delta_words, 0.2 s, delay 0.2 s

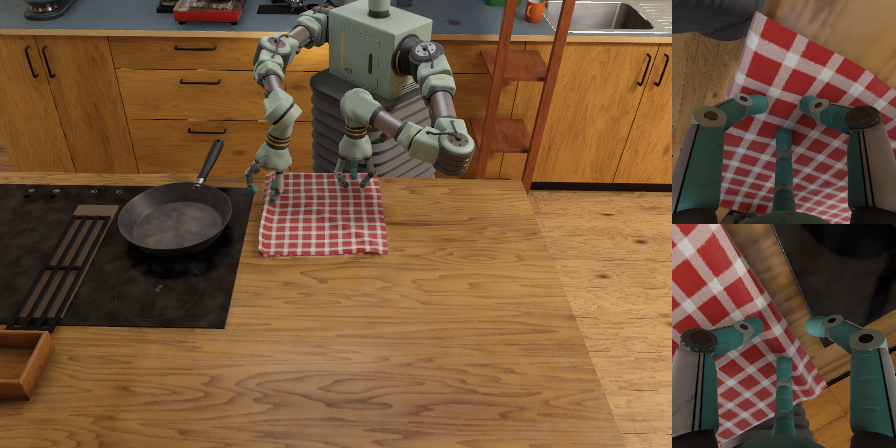R -181 944 1349, -23 97 -1, -51 -12 85, 48, tips 0 -32 147, 28 17 147, -28 16 146. L 57 964 1430, 0 100 0, 86 1 -52, 36, tips 0 26 147, 23 -13 147, -22 -13 147. Camera 980, 0 62 79, 100 -1 0

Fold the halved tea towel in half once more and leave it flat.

R left 1 down 18 near 4 tipleft 1 close 1t500500500i500500500m500500500 L right 1 down 3 tipaway 0 open 1t500501500i500499500m500500500
